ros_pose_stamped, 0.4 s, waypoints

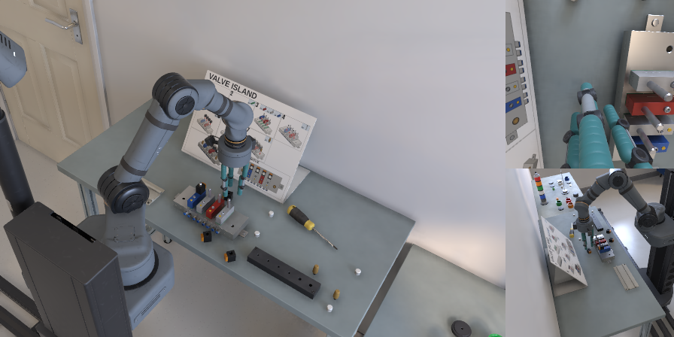R 506 -12 916, 0 0 -100, -71 -71 0, 38. Base. Camera -434 -607 2087, 63 35 -69, 55 -83 7
pose: {position: {x: 0.5055, y: -0.0123, z: 0.9165}, orientation: {x: -0.924, y: 0.382, z: 0.002, w: 0.000}}
gripper: {position: 0.0380}
base: {forward: 0.0000, left: 0.0000, turn_left: 0.000}

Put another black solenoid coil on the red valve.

pose: {position: {x: 0.5086, y: -0.0098, z: 0.8907}, orientation: {x: -0.924, y: 0.383, z: -0.002, w: 0.001}}
base: {forward: 0.0000, left: -0.0001, turn_left: 0.000}
